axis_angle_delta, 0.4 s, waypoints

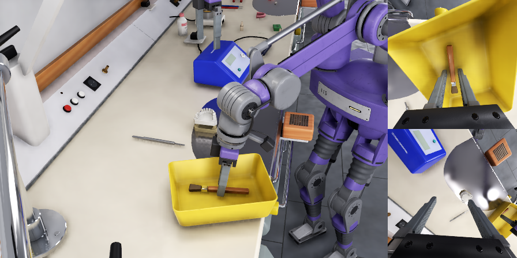R 537 -140 241, 0 0 -100, 0 100 0, 80. L 714 203 22, 11 -9 -99, 61 79 0, 27. Camera 1113 800 682, -40 -72 -56, -86 50 -3

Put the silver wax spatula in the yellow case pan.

right position: 0.0 0.0 0.0
left position: 0.1 -1.1 6.7; rotation: -0.28 -0.51 -0.81 0.8; gripper: 3.1
